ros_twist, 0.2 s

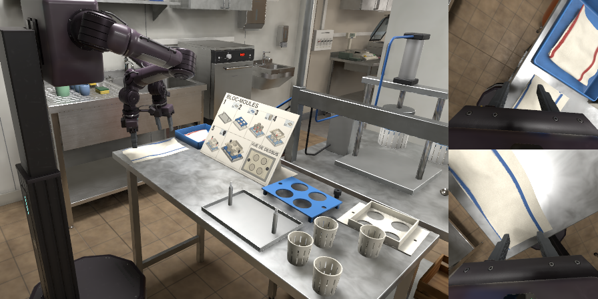R 283 10 929, 7 3 -100, -47 -88 -6, 55. L 494 100 928, 19 0 -98, 46 -89 9, 55. Base. Camera -347 -1293 1501, 61 69 -39, 76 -65 4

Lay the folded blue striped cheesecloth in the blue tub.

right_twist: {linear: {x: 0.023, y: -0.090, z: 0.033}, angular: {x: 0.10, y: 0.10, z: -0.66}}
right_gripper: {position: 0.055}
left_twist: {linear: {x: -0.028, y: 0.020, z: 0.031}, angular: {x: -0.15, y: 0.17, z: 0.66}}
left_gripper: {position: 0.055}
cmd_vel: {linear: {x: 0.000, y: 0.000}, angular: {z: 0.00}}
